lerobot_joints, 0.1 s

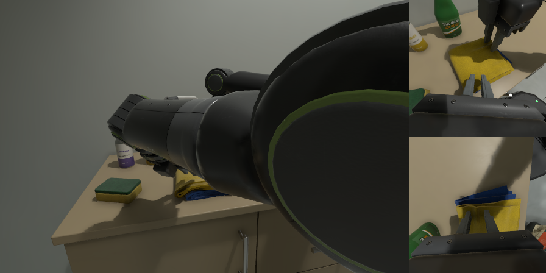R joints 29 5 72 6 -99 -36, 567 -223 61, 0 0 -100, -66 75 0, 30. L joints 33 -14 54 33 -70 106, 580 -92 75, 11 -69 -71, -99 -16 0, 14. Torso joints 839. Camera 299 244 286, 55 -79 -29, -83 -56 -4
{"right_j1.pos": 29.0, "right_j2.pos": 4.6, "right_j3.pos": 71.5, "right_j4.pos": 6.0, "right_j5.pos": -99.2, "right_j6.pos": -35.5, "right_grip.pos": 27, "left_j1.pos": 33.3, "left_j2.pos": -13.9, "left_j3.pos": 54.1, "left_j4.pos": 33.1, "left_j5.pos": -70.1, "left_j6.pos": 105.6, "left_grip.pos": 13, "t1.pos": 838.7}

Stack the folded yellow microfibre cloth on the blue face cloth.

{"right_j1.pos": 28.0, "right_j2.pos": 5.2, "right_j3.pos": 76.7, "right_j4.pos": 7.9, "right_j5.pos": -101.7, "right_j6.pos": -35.1, "right_grip.pos": 27, "left_j1.pos": 33.3, "left_j2.pos": -13.9, "left_j3.pos": 54.2, "left_j4.pos": 33.1, "left_j5.pos": -70.1, "left_j6.pos": 105.6, "left_grip.pos": 13, "t1.pos": 838.7}
